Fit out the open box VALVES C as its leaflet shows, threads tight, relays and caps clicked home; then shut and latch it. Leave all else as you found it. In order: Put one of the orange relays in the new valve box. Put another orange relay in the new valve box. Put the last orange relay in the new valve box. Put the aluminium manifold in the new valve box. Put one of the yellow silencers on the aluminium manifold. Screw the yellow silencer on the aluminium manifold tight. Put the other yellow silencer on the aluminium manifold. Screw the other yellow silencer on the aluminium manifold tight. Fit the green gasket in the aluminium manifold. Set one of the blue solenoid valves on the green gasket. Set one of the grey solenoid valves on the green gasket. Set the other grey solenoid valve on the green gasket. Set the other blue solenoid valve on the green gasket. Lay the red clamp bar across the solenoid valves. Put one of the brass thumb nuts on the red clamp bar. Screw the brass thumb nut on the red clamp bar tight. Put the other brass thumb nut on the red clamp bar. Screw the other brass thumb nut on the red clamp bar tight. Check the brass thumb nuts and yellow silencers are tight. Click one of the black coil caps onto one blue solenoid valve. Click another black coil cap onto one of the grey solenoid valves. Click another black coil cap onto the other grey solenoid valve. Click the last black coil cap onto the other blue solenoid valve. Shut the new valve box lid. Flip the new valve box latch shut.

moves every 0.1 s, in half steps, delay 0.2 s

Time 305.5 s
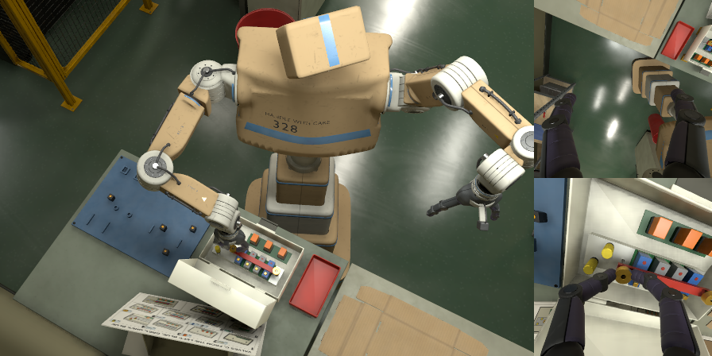C564 R471900385501600497595498468016t500484645i500517646e427808409 L615798372500600500400500508126t500575646i500426647e604741426

R502496501500610500500e512498494
R502496501500610500500e512496494
R502498501500602500500t500522489i500466482
R502496501498566499500t500508497i500487496
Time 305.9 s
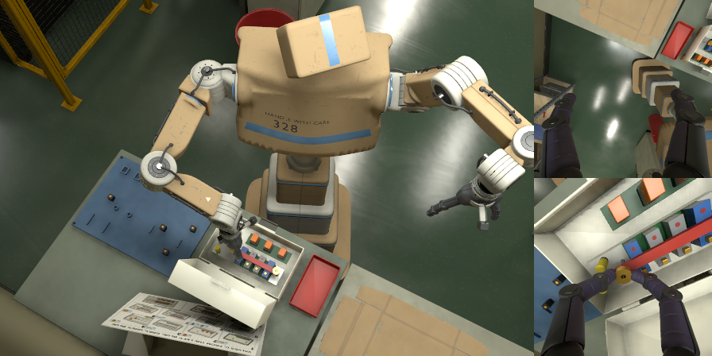C564 R471900385498600497540498408016t500484645i500517646e429807408 L615798372500600500400500508126t500575646i500426647e604740426

R500496500498518499500t500499500i500501500
R499496502501460498500t500497500i500503500
R500496503503422500500t500496500i500505500e504484498
R500496503503426500500t500494500i500507500
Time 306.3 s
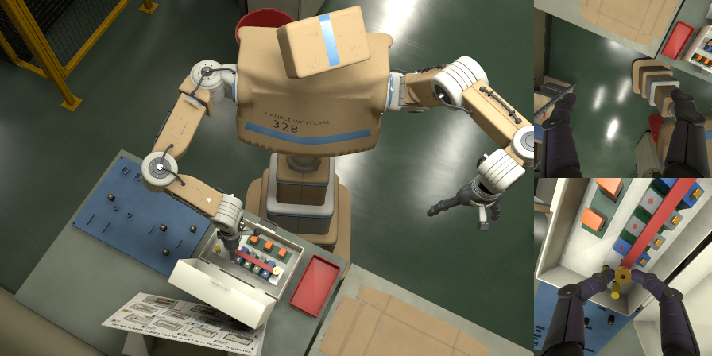C564 R471900385498600498507498400020t500481646i500518646e430808407 L615798372500600500400500508126t500575646i500426647e604741426

R499496502501450498500t500494500
R498498503501464498500t500497500i500503500
R498498503501466498500
R499496502501466498500
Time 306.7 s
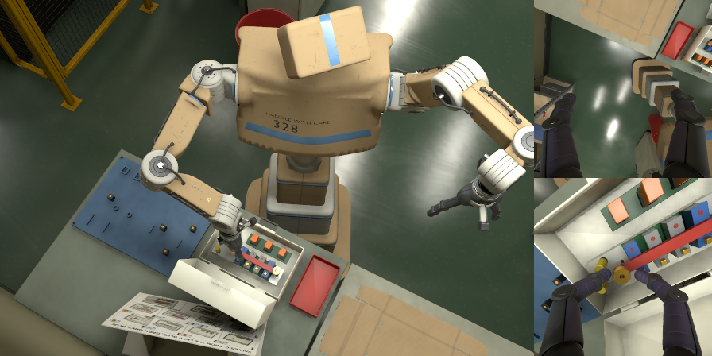C564 R471900385500600499553499415033t500475645i500524646e430805407 L615798372500600500400500508126t500575646i500426647e604740426

R499496502503460500500
R500498503502436501500e512486494
R500498503500408500500
R499496504500398500500
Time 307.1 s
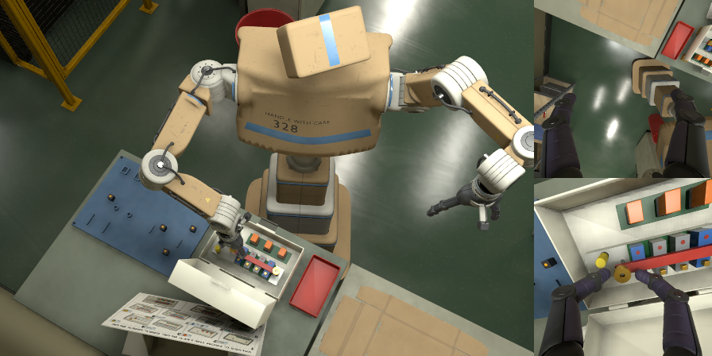C564 R471900385500600501576500435033t500475645i500525646e430804407 L615798372500600500400500508126t500575646i500426647e603740426

R499498504500396500500
R499498502498396499500e512482497
R499498502500396500500
R500496503500396500500
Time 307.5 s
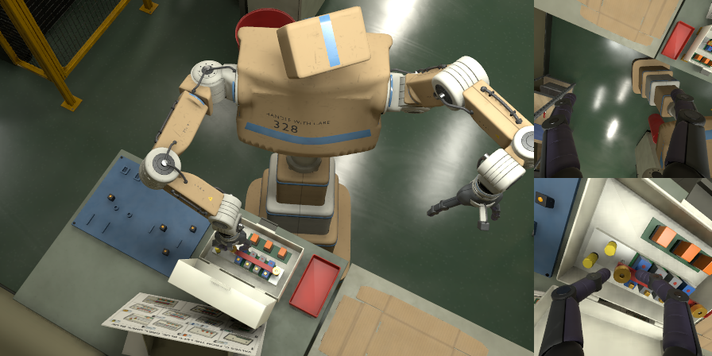C564 R471900385500600501600500507033t500475645i500525646e431801407 L615798372500600500400500508126t500575646i500426647e604741426

R500496503500396500500e510480497
R498498503500394500500
R498498503500394500500e507494498
R500498503500396500500
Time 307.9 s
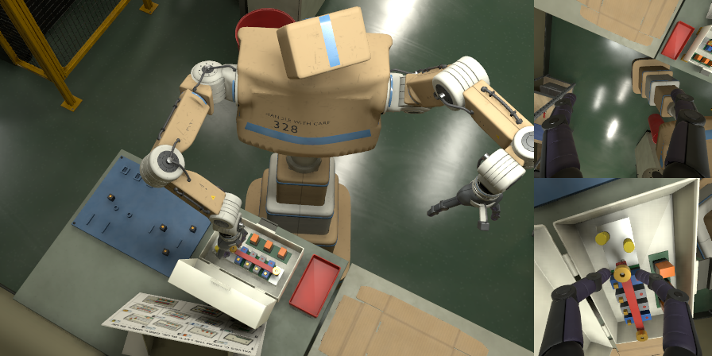C564 R471900385500600500564500577033t500475645i500525646e434796406 L615798372500600500400500508126t500575646i500426647e604741426

R500498503498396499500e497504500
R499496502498396499500
R499498502500396500500e504502498
R500498503500392500500
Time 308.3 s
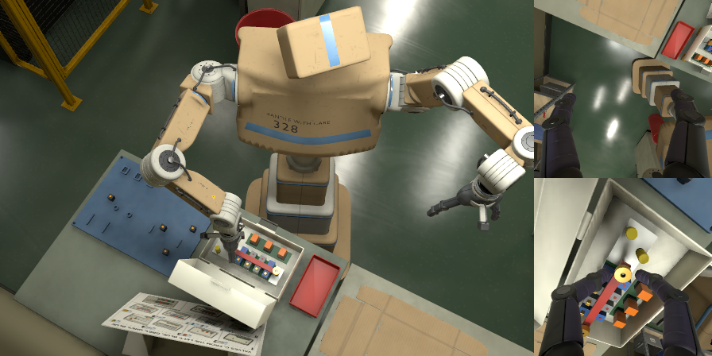C564 R471900385500600500490500600033t500475645i500525646e434795406 L615798372500600500400500508126t500575646i500426647e604741426

R499498504500392500500e500504500
R498496503500392500500e497506500
R499498502500394500500
R500498503498394499500e500502500
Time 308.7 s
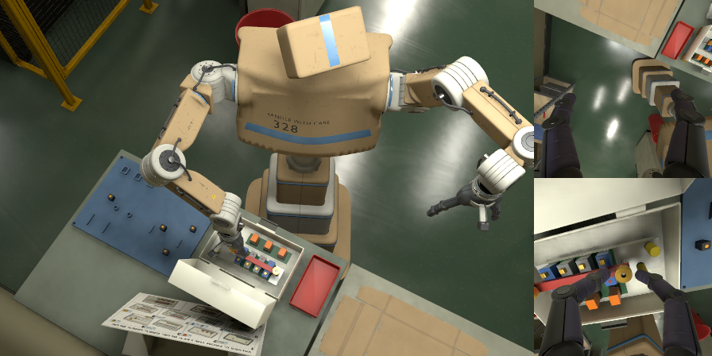C564 R471900385499600500422500562033t500475645i500525646e435795406 L615798372500600500400500508126t500575646i500426647e604741426

R500498503498394499500
R499496502500396500500e497504500
R499496502500396500500t500505500i500494500
R498498503500394500500t500511500i500488500
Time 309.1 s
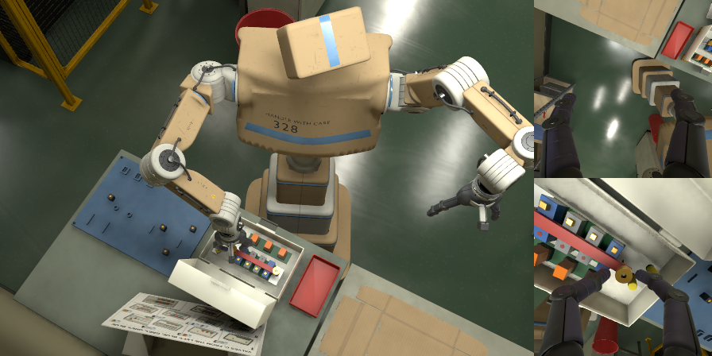C564 R471900385500600499401500486033t500475645i500525646e434795406 L615798372500600500400500508126t500575646i500426647e604741426

R499498504500402500500
R500498503500440500500t500502500i500495499
R500498503500478500500t500512494i500479490
Rt500523488i500464479
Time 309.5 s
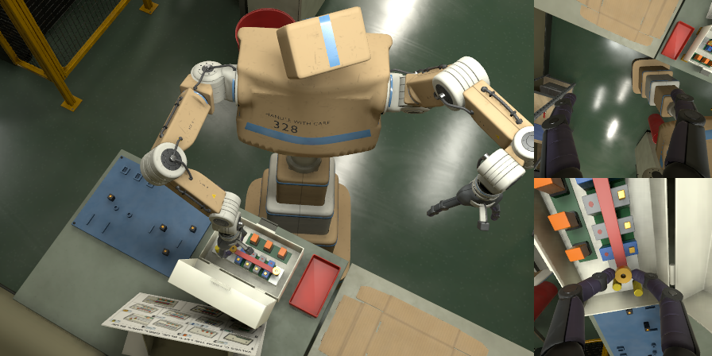C564 R471900385500600500436500424020t500482646i500519648e435793406 L615798372500600500400500508126t500575646i500426647e605741426

Rt500529484i500458472
R499496504500508500500t500525487i500462477
R499496504500544500500t500523489i500465481
R496496505500584500500t500525487i500462477
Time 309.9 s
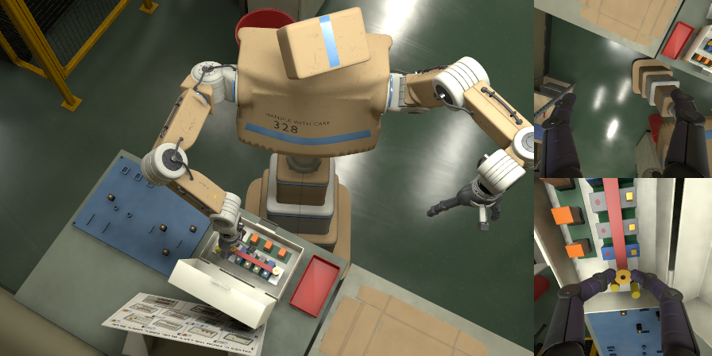C564 R471900385500600500438500421017t500483645i500517646e436793406 L615798371500600500400500508126t500575646i500426647e604741426

R496496505500604500500t500528485i500458473
R499496504500608500500
R499496504500606500500
R500496507500608500500
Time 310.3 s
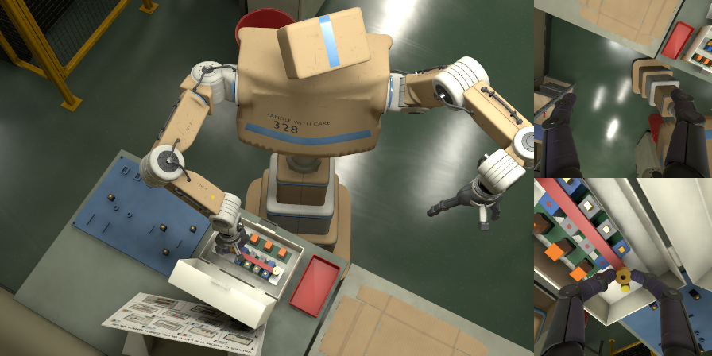C564 R471900385500600500404500471017t500484645i500517646e434796406 L615798372500600500400500508126t500575646i500426647e604741427

R500496507500610500500
R501496506500606500500e500514500
R502496507500608500500
R502496507500608500500
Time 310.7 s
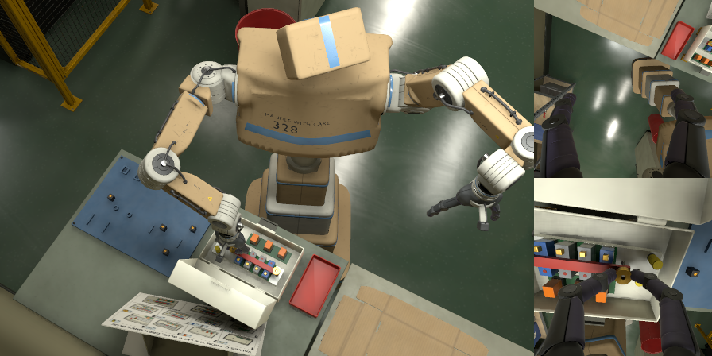C564 R471900385500600499413500549016t500484645i500517646e431800407 L615798372500600500400500508126t500575646i500426647e604741427

R504496505501606498500
R504496505501608498500
R505496504500608500500
R505496504500608500500
